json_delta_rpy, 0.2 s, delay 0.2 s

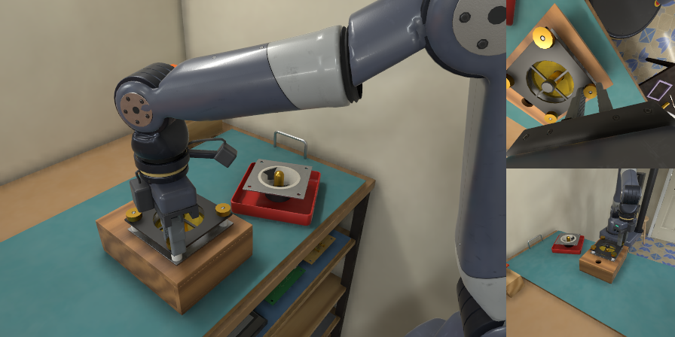R 453 223 124, 0 0 -100, -97 23 0, 23. Camera 67 421 511, 62 -58 -53, -68 -73 0

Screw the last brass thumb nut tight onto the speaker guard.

{"arm": {"position": {"x": -0.1, "y": -0.1, "z": 0.0}, "rotation": {"roll": 0.2, "pitch": -0.4, "yaw": -22.6}, "grip": 0.00}}
